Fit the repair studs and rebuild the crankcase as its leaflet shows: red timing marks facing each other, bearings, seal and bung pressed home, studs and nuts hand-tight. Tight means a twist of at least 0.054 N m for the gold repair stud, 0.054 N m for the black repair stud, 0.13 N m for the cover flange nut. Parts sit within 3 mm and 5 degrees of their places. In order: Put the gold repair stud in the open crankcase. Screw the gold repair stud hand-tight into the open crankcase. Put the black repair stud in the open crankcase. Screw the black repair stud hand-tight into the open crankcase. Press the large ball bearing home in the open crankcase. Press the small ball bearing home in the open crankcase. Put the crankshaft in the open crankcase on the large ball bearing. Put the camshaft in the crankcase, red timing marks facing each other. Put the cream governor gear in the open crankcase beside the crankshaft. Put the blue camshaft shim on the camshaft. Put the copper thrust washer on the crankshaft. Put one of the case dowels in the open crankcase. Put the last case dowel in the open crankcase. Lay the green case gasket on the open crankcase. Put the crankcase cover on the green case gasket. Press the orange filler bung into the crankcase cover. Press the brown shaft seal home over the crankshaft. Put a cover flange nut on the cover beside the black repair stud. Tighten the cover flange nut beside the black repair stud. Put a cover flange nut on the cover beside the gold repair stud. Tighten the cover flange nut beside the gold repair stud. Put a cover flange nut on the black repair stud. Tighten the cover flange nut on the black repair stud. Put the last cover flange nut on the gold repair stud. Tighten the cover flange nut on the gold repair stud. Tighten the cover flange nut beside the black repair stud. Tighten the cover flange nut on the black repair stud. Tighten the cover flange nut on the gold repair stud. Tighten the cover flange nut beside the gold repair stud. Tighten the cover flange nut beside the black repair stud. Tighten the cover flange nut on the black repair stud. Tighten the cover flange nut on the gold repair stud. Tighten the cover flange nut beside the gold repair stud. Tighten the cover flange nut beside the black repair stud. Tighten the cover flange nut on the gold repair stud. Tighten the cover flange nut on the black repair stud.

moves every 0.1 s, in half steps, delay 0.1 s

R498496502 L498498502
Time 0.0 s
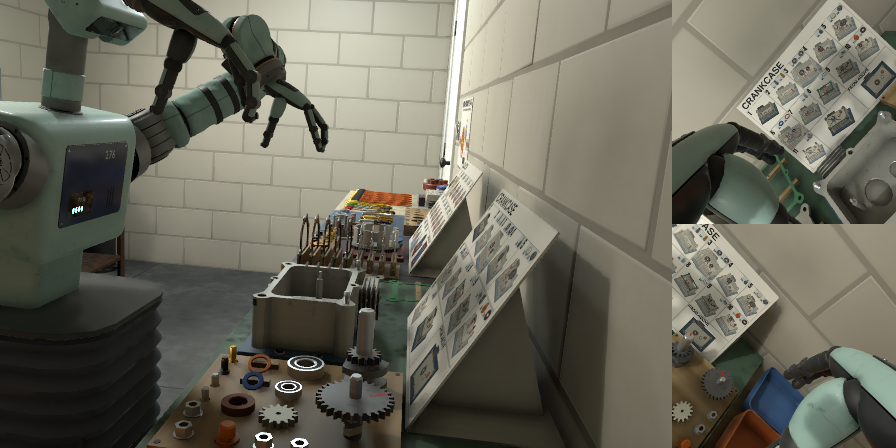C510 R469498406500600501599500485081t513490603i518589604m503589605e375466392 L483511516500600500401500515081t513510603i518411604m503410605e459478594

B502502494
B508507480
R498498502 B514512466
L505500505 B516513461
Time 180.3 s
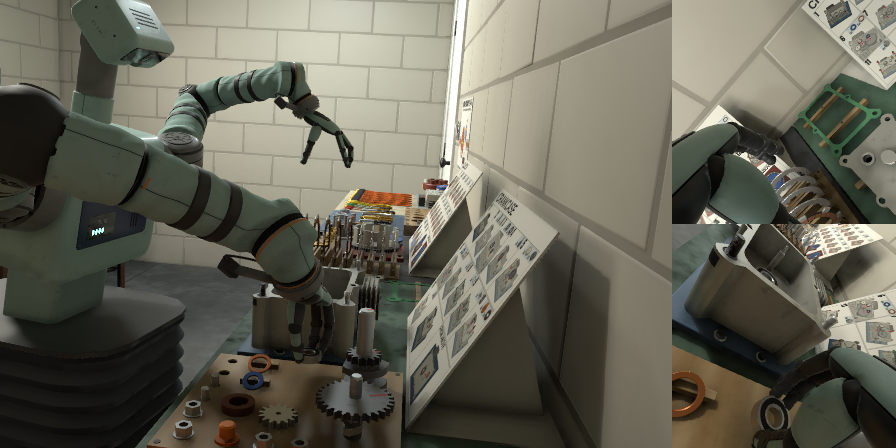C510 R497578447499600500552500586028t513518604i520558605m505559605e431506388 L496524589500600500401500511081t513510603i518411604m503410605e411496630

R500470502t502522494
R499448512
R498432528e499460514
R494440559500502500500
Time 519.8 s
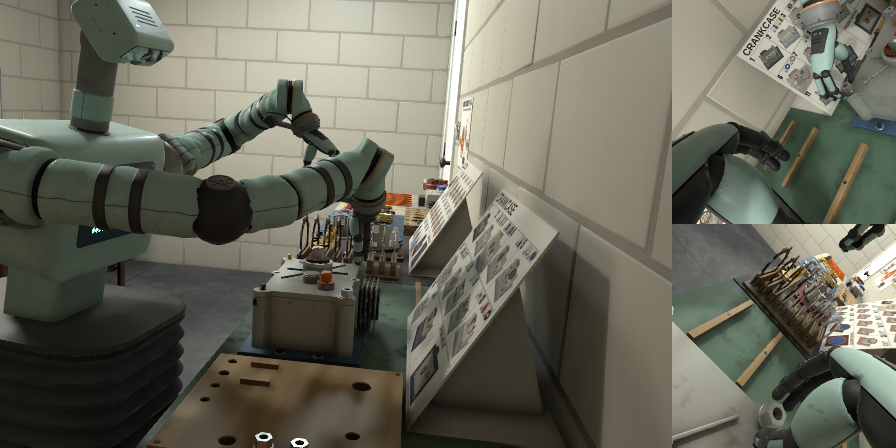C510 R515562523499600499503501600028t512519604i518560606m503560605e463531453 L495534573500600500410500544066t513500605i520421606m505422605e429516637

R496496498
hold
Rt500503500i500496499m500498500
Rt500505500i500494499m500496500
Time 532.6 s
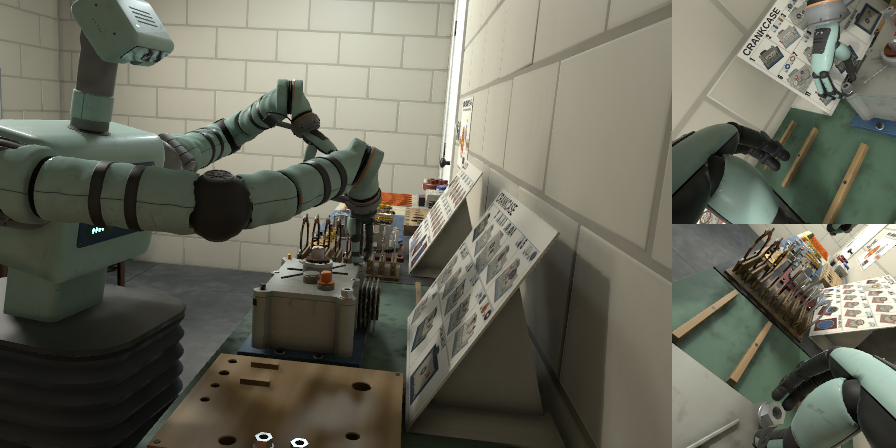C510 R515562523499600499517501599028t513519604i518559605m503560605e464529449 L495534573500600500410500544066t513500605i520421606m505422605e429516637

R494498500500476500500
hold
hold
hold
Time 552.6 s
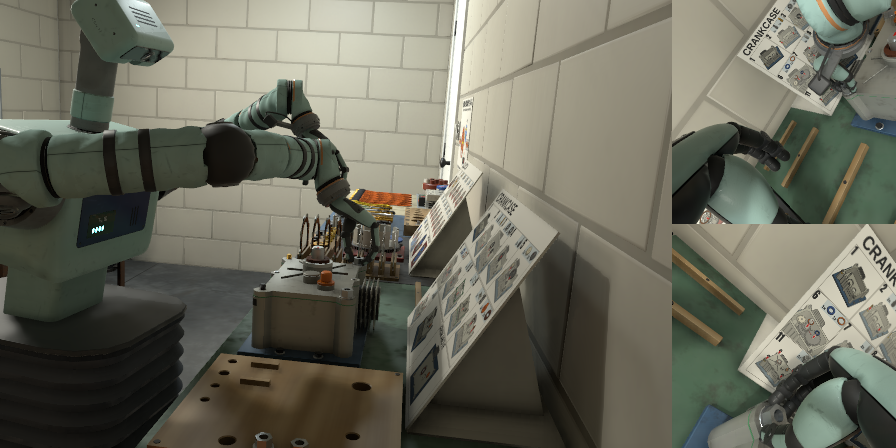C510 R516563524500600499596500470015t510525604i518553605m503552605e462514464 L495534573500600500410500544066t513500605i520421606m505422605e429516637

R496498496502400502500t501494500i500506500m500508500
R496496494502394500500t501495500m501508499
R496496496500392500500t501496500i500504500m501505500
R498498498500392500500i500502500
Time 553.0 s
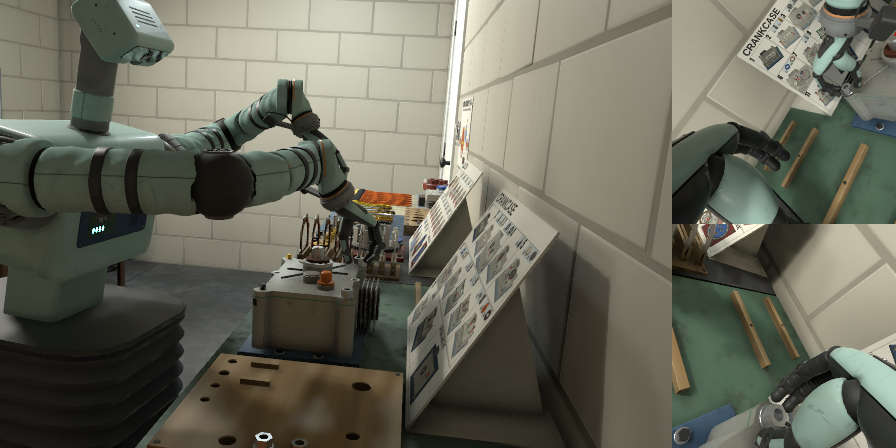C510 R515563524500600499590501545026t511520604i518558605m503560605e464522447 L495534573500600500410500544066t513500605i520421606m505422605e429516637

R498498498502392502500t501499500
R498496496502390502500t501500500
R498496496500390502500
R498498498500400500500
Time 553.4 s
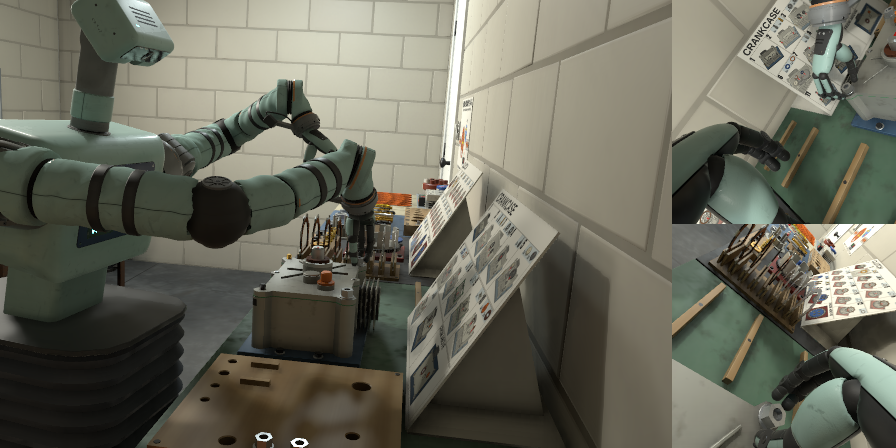C510 R515563523500600499527501596028t512519604i518559605m504560605e464531446 L495534573500600500410500544066t513500605i520421606m505422605e429516637

R494498500502438500500
R494498500500478500500
hold
hold
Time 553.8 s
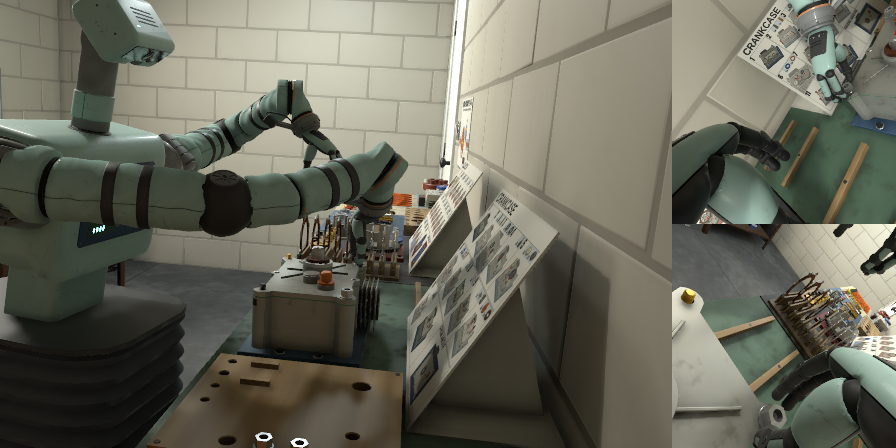C510 R515563524499600499489501599028t513519604i518559605m504560605e463530458 L495534573500600500410500544066t513500605i520421606m505422605e429516637

hold
hold
Rt500504500i500496500m500495500
R496496498
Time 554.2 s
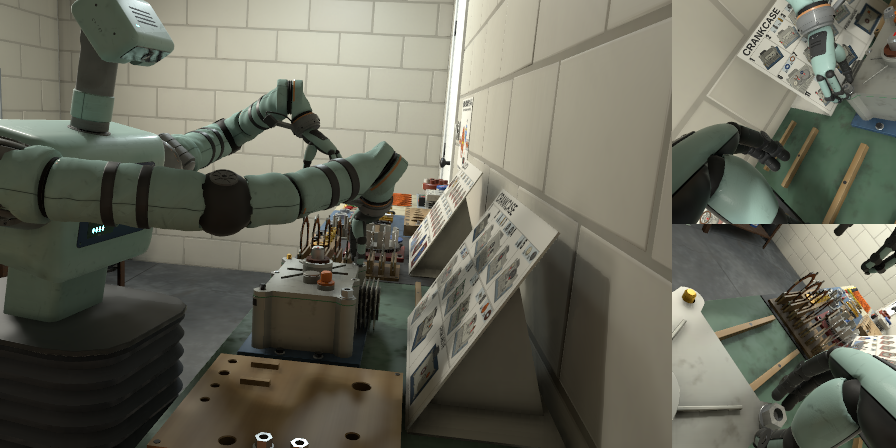C510 R515563524500600499489501599028t513519604i518559605m504560605e463530458 L495534573500600500410500544066t513500605i520421606m505422605e429516637

Rt500504500i500496500m500494500
Rt500504500i500495500m500494500
Rm500494500
Rt500503500i500495500m500494500
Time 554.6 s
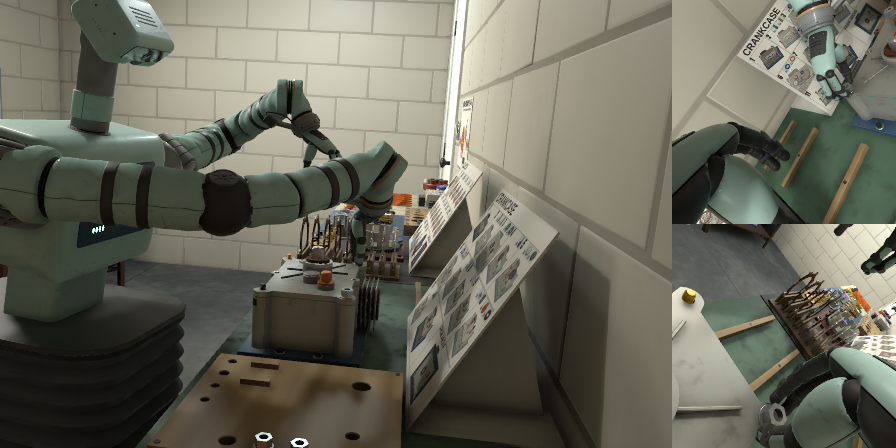C510 R515563524500600499489501599017t513524604i518554605m504553606e463530458 L495534573500600500410500544066t513500605i520421606m505422605e429516637

Rt500499500i500495500m500499499
Ri500495500m500500499
R498498496500526500500t500503500i500499500m500497499
R498498496500570498500t501508498i499497498m500496499
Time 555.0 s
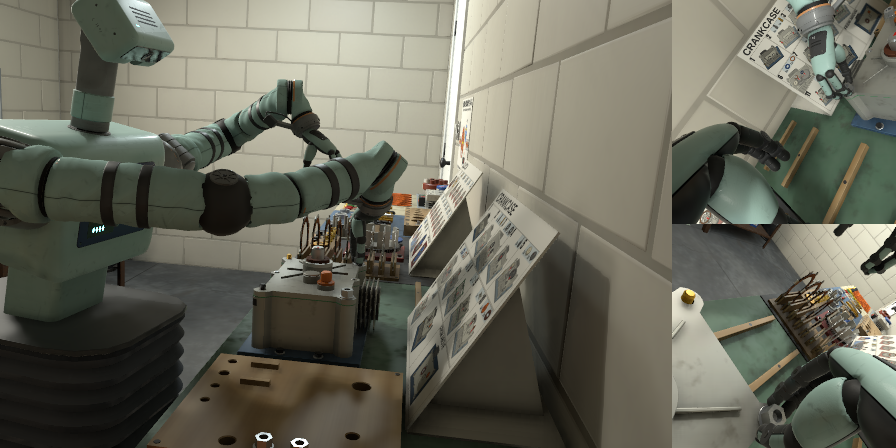C510 R515563524500600499492501600015t513523604i518550606m504551605e463530458 L495534573500600500410500544066t513500605i520421606m505422605e429516637

R498498496500600498500t501513497i499495498m500495499
R496498498502610500500t502513496i499493497m500494497
R496498500504610500500i499492497m500493497
R498500500502610498500i499491497
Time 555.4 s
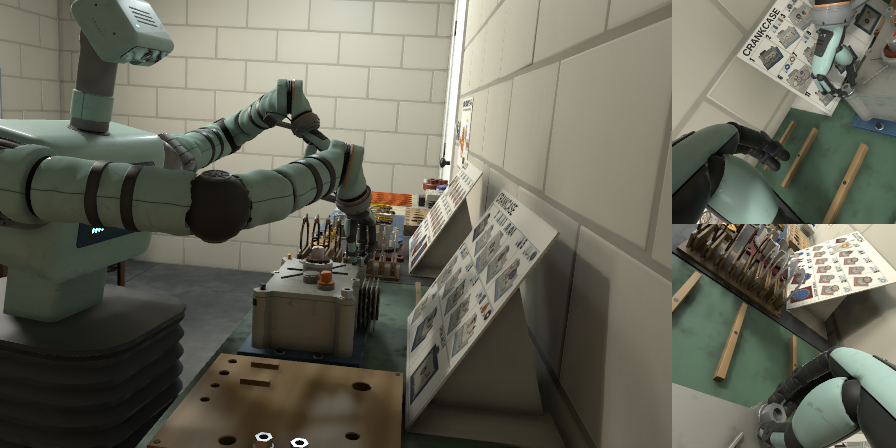C510 R515563524499600499562501579012t512526604i518551605m503551606e464529444 L495534573500600500410500544066t513500605i520421606m505422605e429516637

R498498500502610498500
R498498500502610498500t501512497
R498498500500610500500
R498496498500610500500
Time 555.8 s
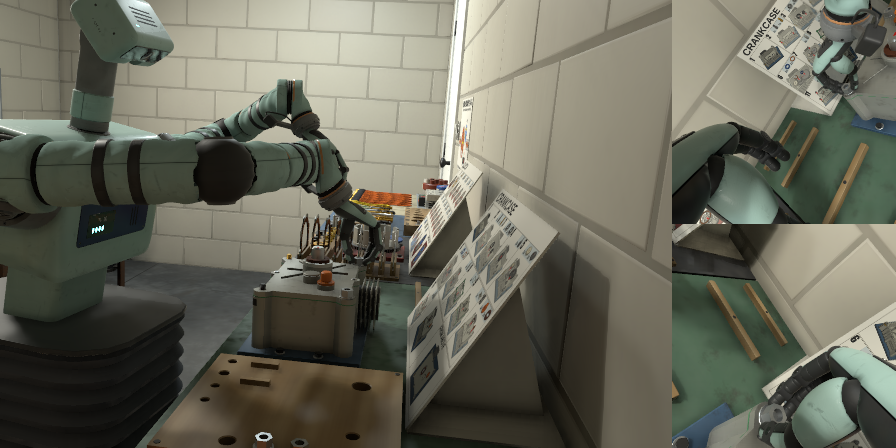C510 R516563524499600500600501496012t512525604i517550605m503550606e463515455 L495534573500600500410500544066t513500605i520421606m505422605e429516637

R498496500500586498500
R498496500498540496500
R496496498498510498500
Rt503513496i500494498
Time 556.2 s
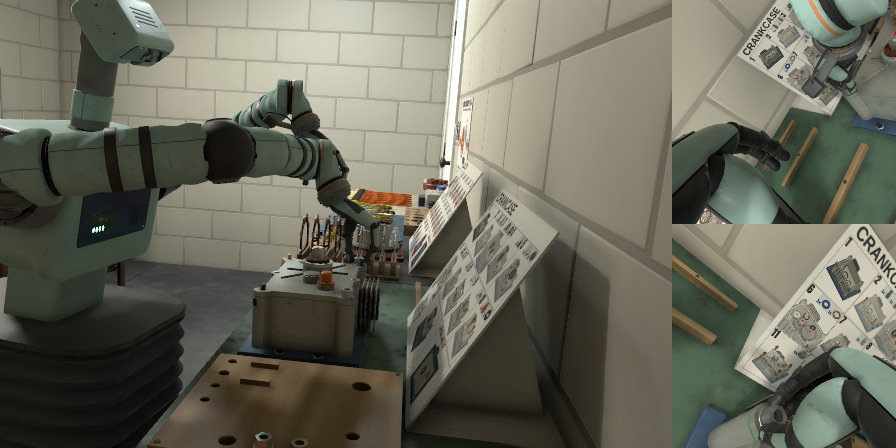C510 R516563524501600500591499459012t511525604i517549605m503550606e461512466 L495534573500600500410500544066t513500605i520421606m505422605e429516637

Rt503509498i500496499m501494498
Rt501504499i500498499m500497499
R496496498500498500500t499500500i499500500m499500500
R498496500500496500500t499499500i500501500m500501500
R498496498500496500500t500498500i500501500m500502500
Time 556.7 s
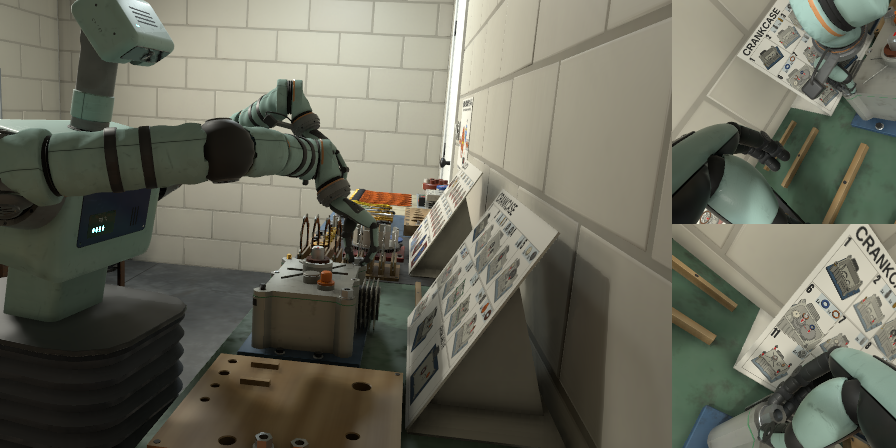C510 R516563524500600500591499459013t511525604i517551605m503550606e461512466 L495534573500600500410500544066t513500605i520421606m505422605e429516637

R496498498502472500500t500498500i500502500m500503500
R496498498502432500500t500497500i500503500m500503500
R496498496500406502500t501494500i500507500m500509499
R496498496500394502500t501496500m501508499e511540421
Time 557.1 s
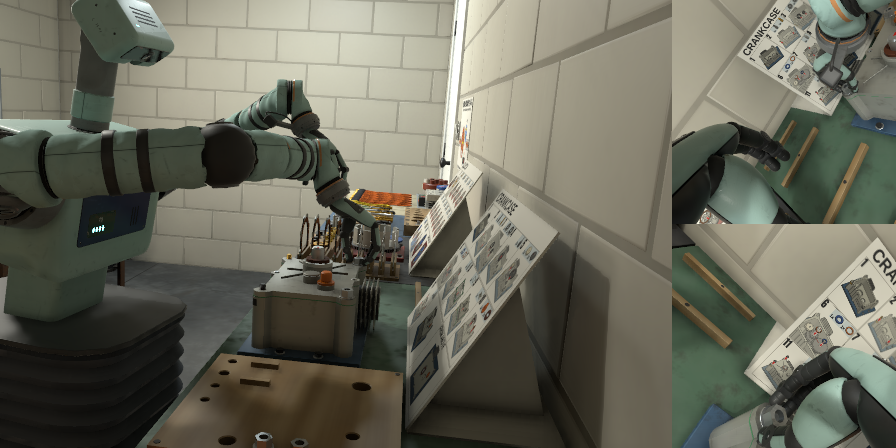C510 R516563524500600500599500484018t511522605i517553605m502553606e463514458 L495534573500600500410501544066t513500605i520421606m505422605e429516637

R496498496500390500500t502498500m501505499
R496496498500388500500i500502500
R498496498502388502500
R500498498502390502500
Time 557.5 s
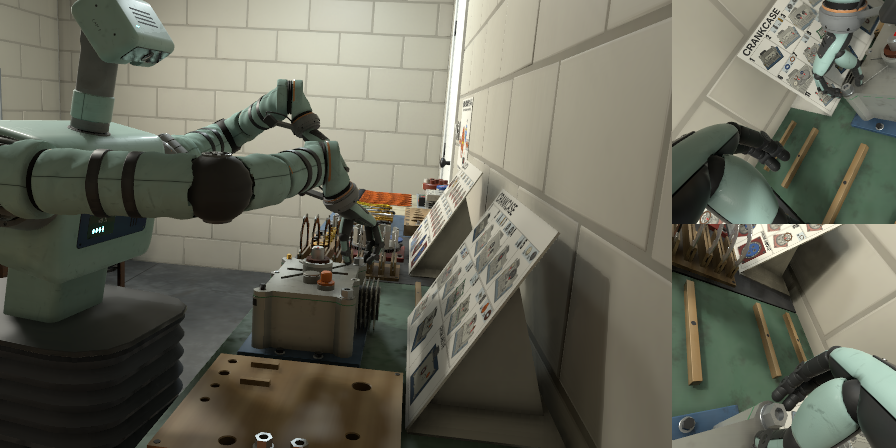C510 R515563524500600498571502570028t512519605i517559605m503560605e464527443 L495534573500600500410500544066t513500605i520421606m505422605e429516637

R500498496502390502500
R498498498500388500500
R496498500502414500500
R494498500502460500500
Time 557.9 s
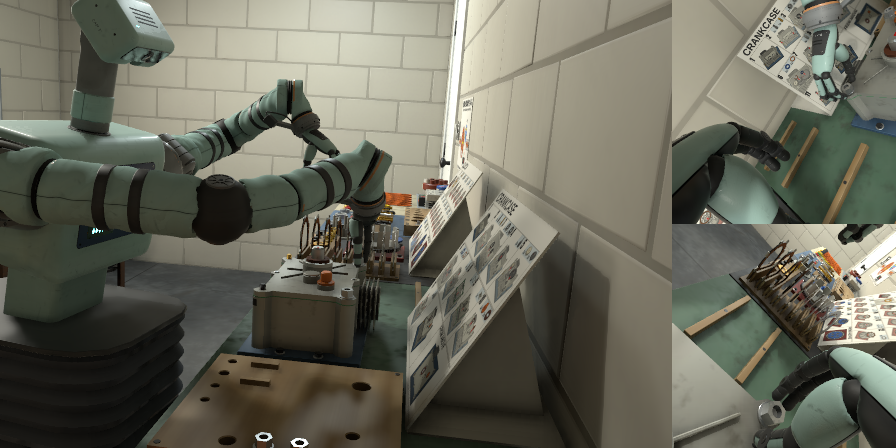C510 R516563523500600499505501600028t513519605i517559605m503560605e464530453 L495534573500600500410500544066t513500605i520421606m505422605e429516637

hold
hold
hold
hold
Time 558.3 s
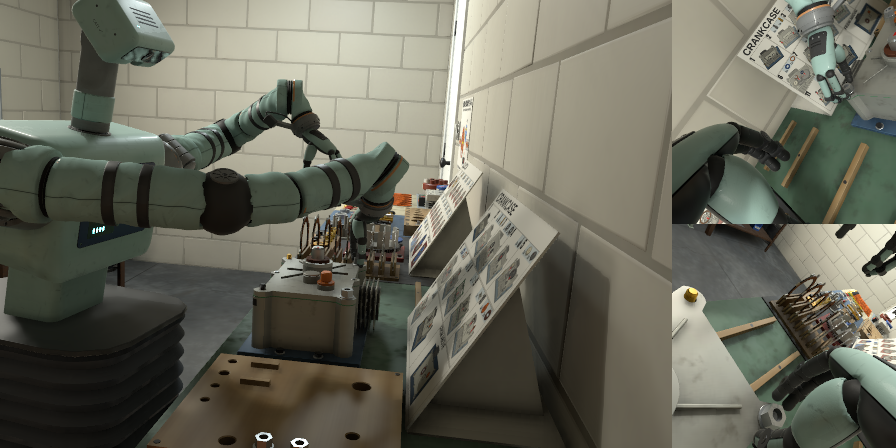C510 R515563524500600500487500599028t513519605i517559605m503560605e463529458 L495534573500600500410500544066t513500605i520421606m505422605e429516637

Rt500504500i500497500m500498500
Rt500506500i500495500m500495500
Ri500495500
R496496496500498500500t500505500i500495500m500495500
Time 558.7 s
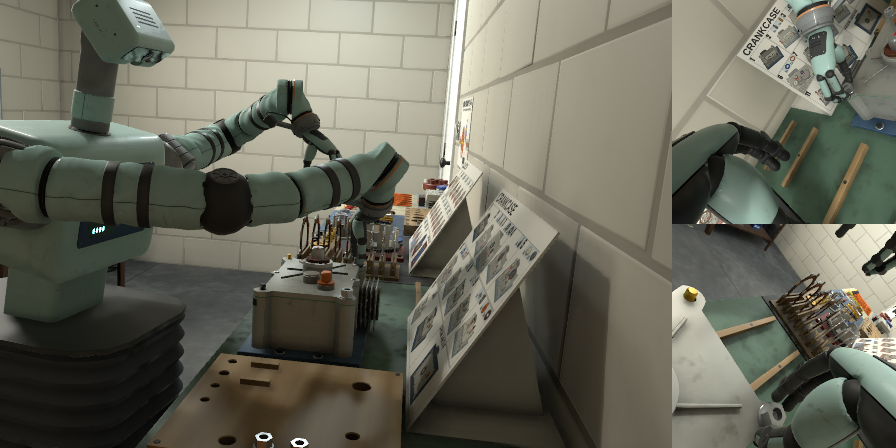C510 R515563524500600499487501599024t513522605i517557605m503558605e463529458 L495534573500600500410500544066t513500605i520421606m505422605e429516637

Rt500504500i500495500m500495500
Rt500505500i500495500m500495500
R496496498500508500500t500500499i500499500m500495500
R498496498500548500500m500495500
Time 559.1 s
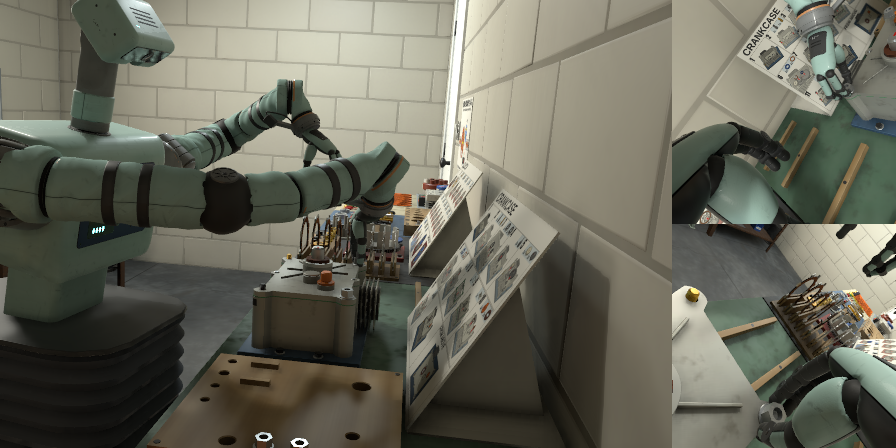C510 R515563523500600499487501599015t513525605i517553606m503552605e463529458 L495534573500600500410500544066t513500605i520421606m505422605e429516637

R498498498500590498500t500502499i500498499m500499500
R496498498500608498500t501509498i500494498
R494498498502610500500t501513497i500491497m500499498
R496498498502610500500t501514497i499489497m500496498
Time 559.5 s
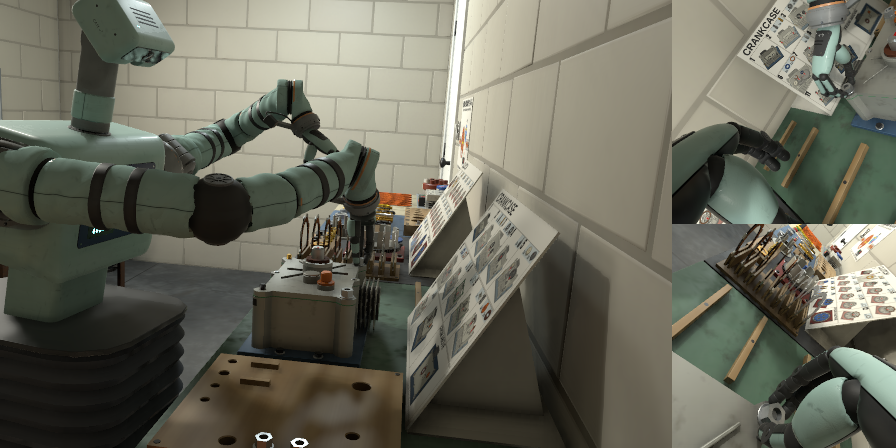C510 R516563524500600498542502591014t512525604i518552606m503550606e464529445 L495534573500600500410500544066t513500605i520421606m505422605e429516637

R498498500502610498500t503513497i499490497m500495498
R498496500500612498500
R498496500500612498500
R498498500500612498500
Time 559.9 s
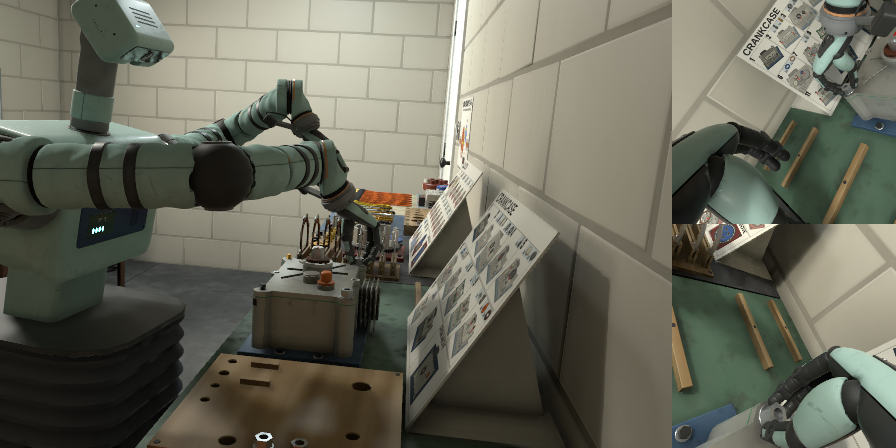C510 R515563524499600500596501528011t511527604i518551606m503551605e464517448 L495534573500600500410500544066t513500605i520421606m505422605e429516637

R498496500500604498500
R498496500498564498500
R498496498498522498500
hold
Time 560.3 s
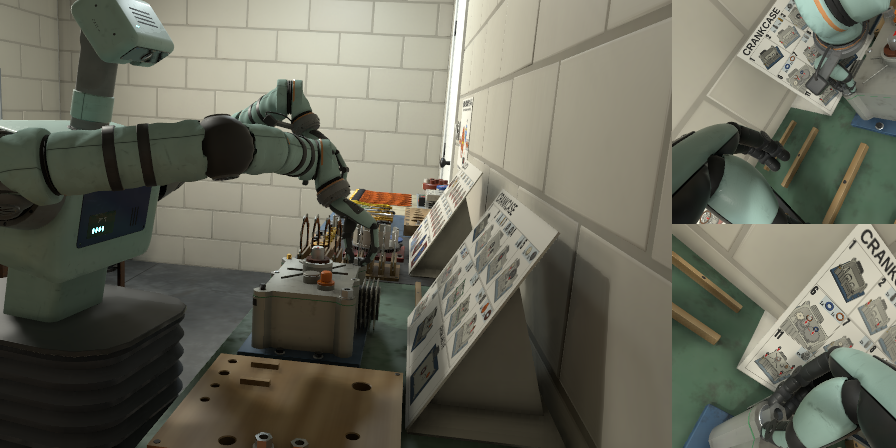C510 R516563524500600501592500460011t510527604i518551605m503550606e461511465 L495534573500600500410500544066t513500605i520421606m505422605e429516637

Rt505511497i500492498m501496498
Rt505509497i500493498m501497498
hold
Rt502505499i499496499m500498499
R498496500500498500500t499500500i499500500m499500500
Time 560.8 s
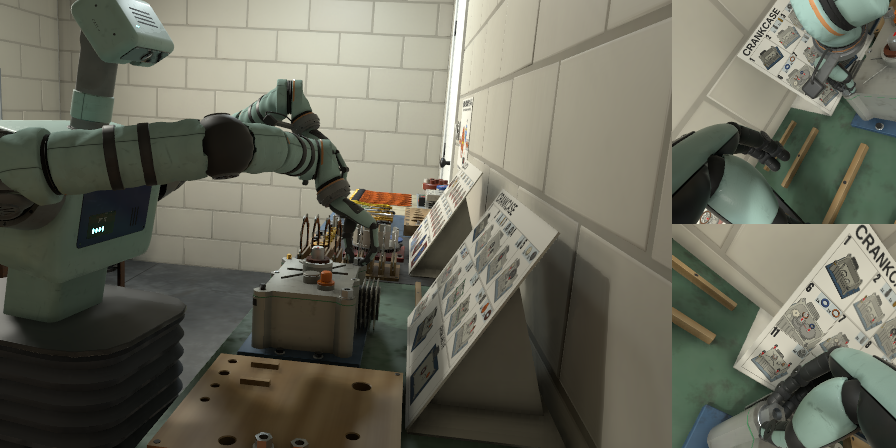C510 R516563524500600500591500459011t512527604i518551606m504550605e461511466 L495534573500600500410500544066t513500605i520421606m505422605e429516637

R498496500500496500500t499499500i500501500m500501500
R496496500500496500500t500499500i500502500m500502500
R496498498500472500500t501498500i500502500m500503500
R496498498500432500500t501498500i500503500m500503500
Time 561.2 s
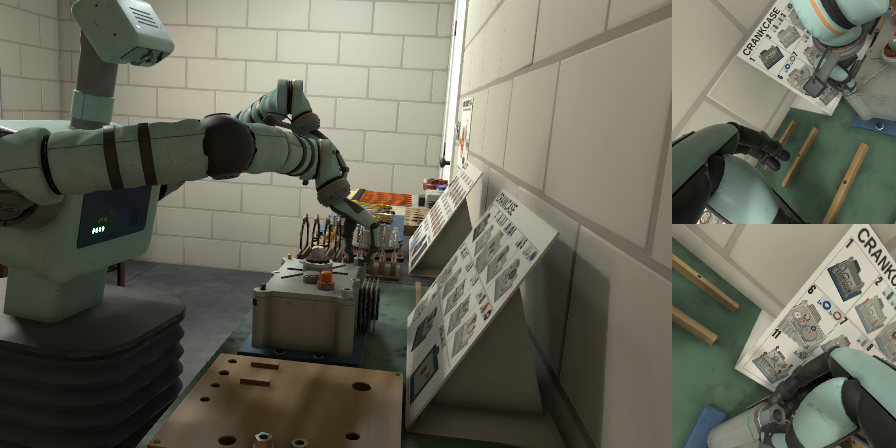C510 R516563524500600500592500461014t510525605i518552606m503551605e461511466 L495534573500600500410500544066t513500605i520421606m505422605e429516637

R496496498500406502500t501494500i500508499m500509500
R496496496500394502500t501495500i500506499
R498498496502390500500t501496500m500505500
R498498498502388500500
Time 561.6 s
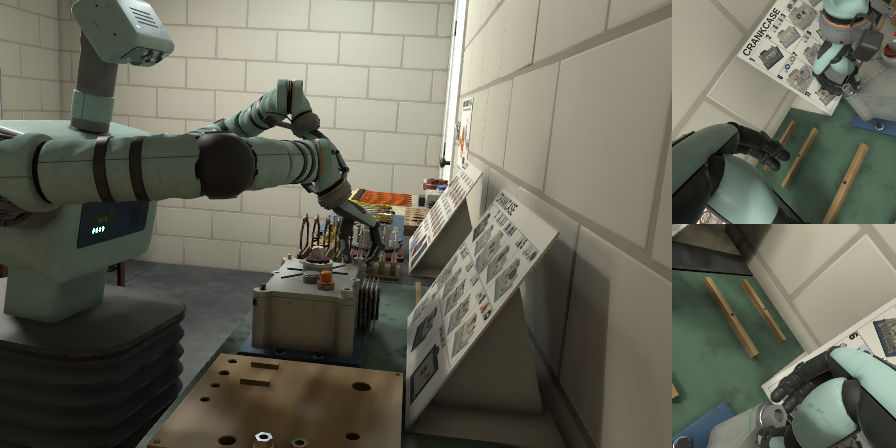C510 R515563524499600499597501524026t511521605i518559605m503559605e464517449 L495534573500600500410500544066t513500605i520421606m505422605e429516637

R498496496500388502500t501499500
R498496496500390502500
R498498498502390502500
R500496498502388502500
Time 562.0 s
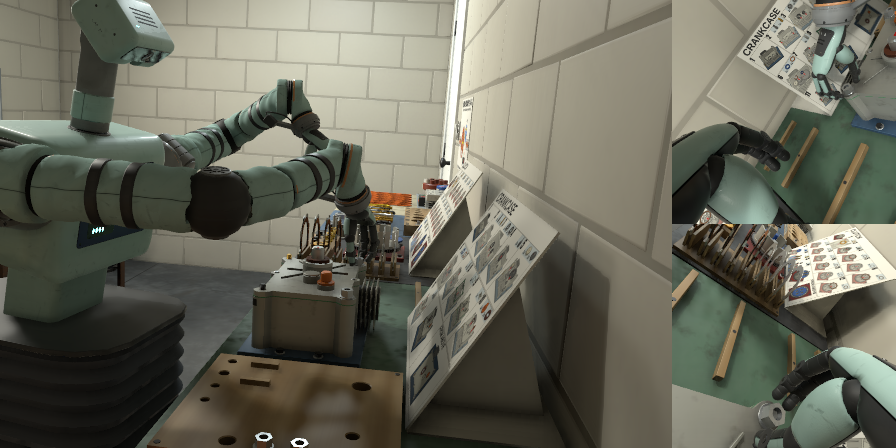C510 R515563523500600498546502589029t512519605i518560605m503560605e464529444 L495534573500600500410500544066t513500605i520421606m505422605e429516637

R498496498502414500500
R494498500502460500500
hold
hold
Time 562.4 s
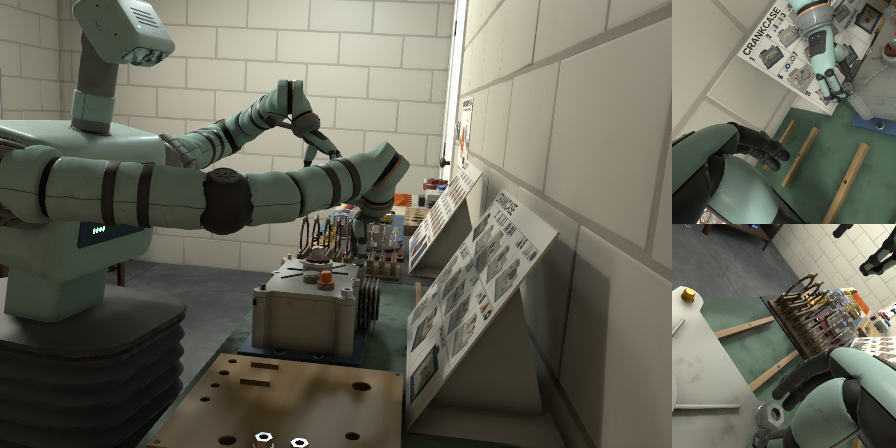C510 R516563524499600500487500599029t512519605i518560605m503560605e463529458 L495534573500600500410500544066t513500605i520421606m505422605e429516637

R496496496500500498500
hold
hold
Rt500506500i500496500m500495500
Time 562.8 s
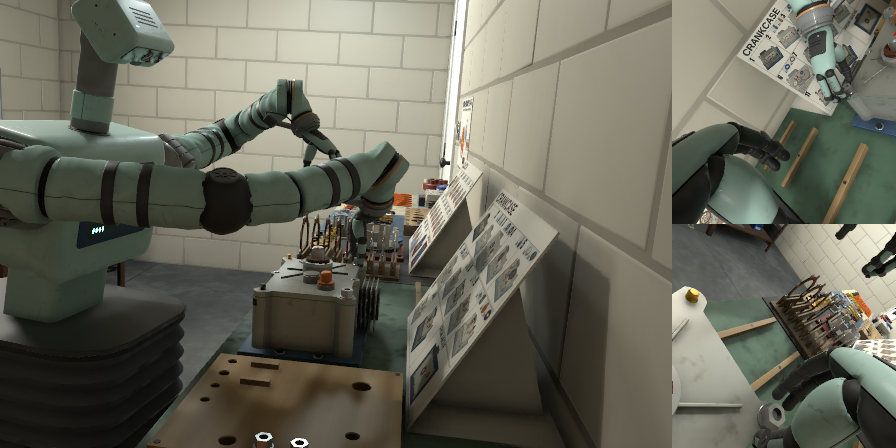C510 R515563523500600500487500599029t512519605i518560605m503560605e463529458 L495534573500600500410500544066t513500605i520421606m505422605e429516637

hold
Ri500496500m500495500
Rt500505500i500496500m500495500
Rt500505500i500496500m500495500
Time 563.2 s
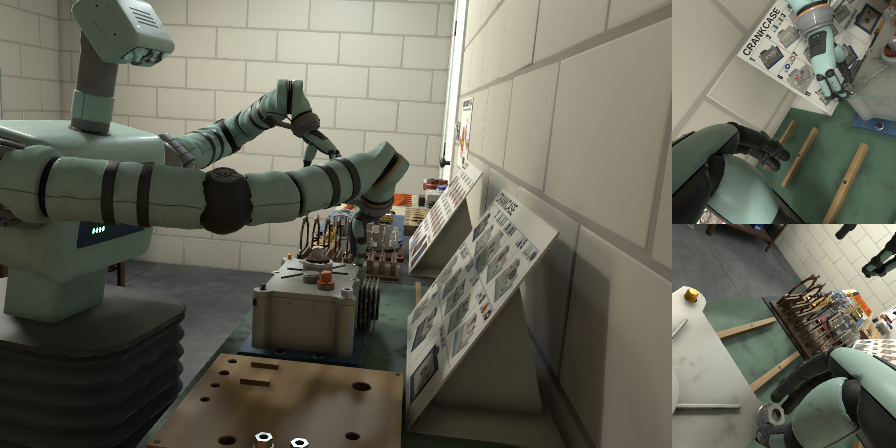C510 R515563524500600500487500599020t513524605i518556605m503556605e463529458 L495534573500600500410500544066t513500605i520421606m505422605e429516637

Rt500505500i500496500m500495500
Rt500500499i500496500m500495500
Ri500499500m500495500
R498498498498526500500t500505498m500499499
